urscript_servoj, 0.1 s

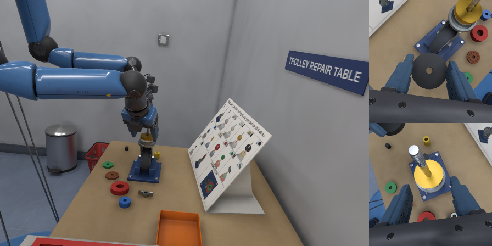R joints -6 2 90 31 -74 117, 499 -60 176, 24 52 -82, 91 -42 0, 62. L joints 0 3 87 32 -76 112, 511 99 171, 24 -52 -82, -90 -43 0, 54. Torso joints 845. Base. Camera 421 -837 499, 24 91 -33, 97 -22 12
servoj([-0.1082, 0.0322, 1.5680, 0.5337, -1.2973, 2.0465]) # right
rq_move(87) # right
servoj([-0.0054, 0.0568, 1.5245, 0.5571, -1.3301, 1.9515]) # left
rq_move(108) # left
set_torso([0.845])
set_base([0.000, 0.000, 0.0000])

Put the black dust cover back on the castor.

servoj([0.0148, -0.0288, 1.6219, 0.5646, -1.3558, 1.9340]) # right
rq_move(130) # right
servoj([-0.0448, 0.0579, 1.6828, 0.5378, -1.4493, 2.0686]) # left
rq_move(134) # left
